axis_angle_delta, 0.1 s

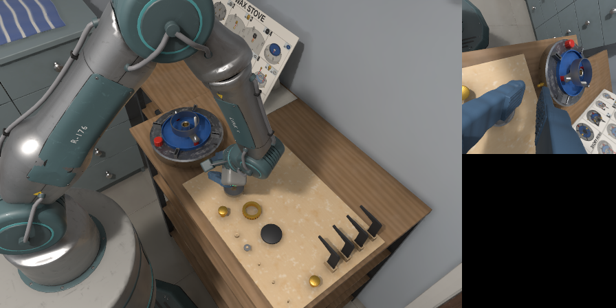R 432 -16 135, 5 64 -77, 63 58 52, 22. Camera 70 -460 893, 43 45 -78, 72 -69 -1

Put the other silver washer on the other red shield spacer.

position: -0.7 -1.7 0.1; rotation: -0.55 -0.45 0.70 8.8
